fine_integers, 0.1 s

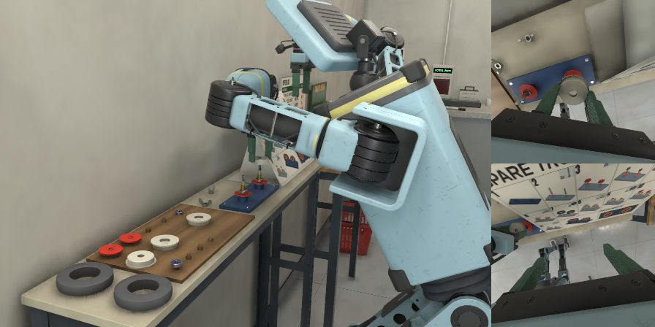R 365 -300 285, 0 0 -100, 0 -100 0, 110. L 423 -95 104, 0 -1 -100, -51 -86 1, 51. Base. Camera -41 1190 421, 36 -90 -24, -93 -38 2
36539,-30044,28489,-31415,0,1,11000,42349,-9490,10404,30256,-8213,-49,5147,0,0,0

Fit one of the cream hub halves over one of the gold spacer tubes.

36540,-30043,28494,-31416,1,-1,11000,42345,-9494,9755,30290,-8220,-5,4149,-13,17,1
